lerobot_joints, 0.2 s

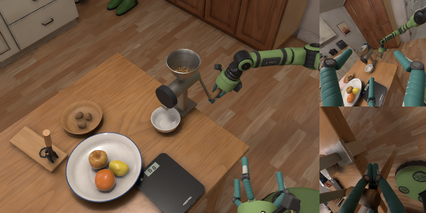R joints -2 65 1 99 -110 65 50, 481 -441 11, 46 14 -87, -57 -70 -42, 2. L joints 58 26 -9 91 -62 88 -37, 476 84 415, -10 -99 -7, -99 10 -2, 102. Torso joints 630. Camera 663 406 1100, 3 -60 -80, -100 0 -5
{"right_j1.pos": -1.8, "right_j2.pos": 64.5, "right_j3.pos": 1.3, "right_j4.pos": 99.4, "right_j5.pos": -110.4, "right_j6.pos": 64.7, "right_j7.pos": 49.6, "right_grip.pos": 2, "left_j1.pos": 58.5, "left_j2.pos": 25.5, "left_j3.pos": -8.7, "left_j4.pos": 90.7, "left_j5.pos": -61.9, "left_j6.pos": 88.4, "left_j7.pos": -36.6, "left_grip.pos": 100, "t1.pos": 629.8}

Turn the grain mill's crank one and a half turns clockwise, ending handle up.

{"right_j1.pos": -9.9, "right_j2.pos": 70.7, "right_j3.pos": 15.2, "right_j4.pos": 112.4, "right_j5.pos": -102.3, "right_j6.pos": 74.7, "right_j7.pos": 59.4, "right_grip.pos": 0, "left_j1.pos": 58.2, "left_j2.pos": 25.7, "left_j3.pos": -8.5, "left_j4.pos": 91.1, "left_j5.pos": -61.8, "left_j6.pos": 88.3, "left_j7.pos": -36.5, "left_grip.pos": 100, "t1.pos": 630.2}
